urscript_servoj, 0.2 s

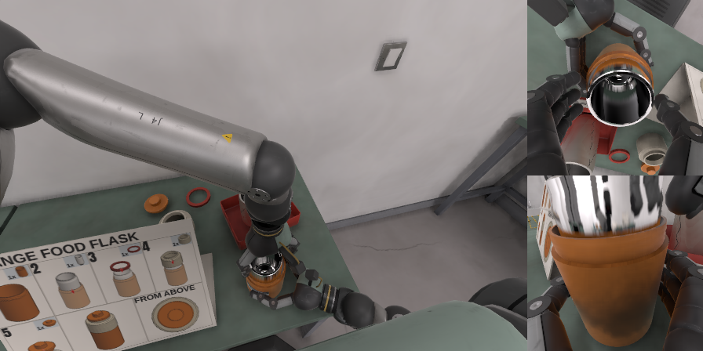R joints -43 31 -7 125 -27 15 99, 328 -77 63, 61 79 -8, 79 -61 0, 94, tips 0 -58 146, 23 53 146, 0 54 146, -23 54 146. L joints 114 -5 -106 116 -63 14 140, 331 -81 152, 0 0 -100, -34 94 0, 92, tips 0 59 145, 23 -49 147, 0 -51 147, -23 -50 147. Torso joints 730. Base. Camera 130 -22 656, 66 -17 -73, -25 -97 0
servoj([-0.7500, 0.5335, -0.1160, 2.1802, -0.4715, 0.2620, 1.7265]) # right
rq_move(65) # right
set_thumb([0.000, -0.058, 0.146]) # right
set_index([0.023, 0.053, 0.146]) # right
set_middle([0.000, 0.054, 0.146]) # right
set_ring([-0.023, 0.054, 0.146]) # right
servoj([1.9873, -0.0820, -1.8539, 2.0232, -1.1065, 0.2365, 2.4465]) # left
rq_move(68) # left
set_thumb([0.000, 0.059, 0.145]) # left
set_index([0.023, -0.049, 0.147]) # left
set_middle([0.000, -0.051, 0.147]) # left
set_ring([-0.023, -0.050, 0.147]) # left
set_torso([0.730])
set_base([0.000, 0.000, 0.0000])

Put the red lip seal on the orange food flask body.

servoj([-0.7499, 0.5332, -0.1166, 2.1786, -0.4711, 0.2629, 1.7250]) # right
rq_move(94) # right
set_thumb([0.000, -0.022, 0.144]) # right
set_index([0.023, 0.035, 0.146]) # right
set_middle([0.000, 0.034, 0.147]) # right
set_ring([-0.023, 0.035, 0.146]) # right
servoj([2.0184, -0.0661, -1.8236, 2.0355, -1.1189, 0.2726, 2.4523]) # left
rq_move(59) # left
set_thumb([0.000, 0.062, 0.145]) # left
set_index([0.023, -0.056, 0.147]) # left
set_middle([0.000, -0.056, 0.147]) # left
set_ring([-0.023, -0.056, 0.147]) # left
set_torso([0.731])
set_base([0.000, 0.000, -0.0002])
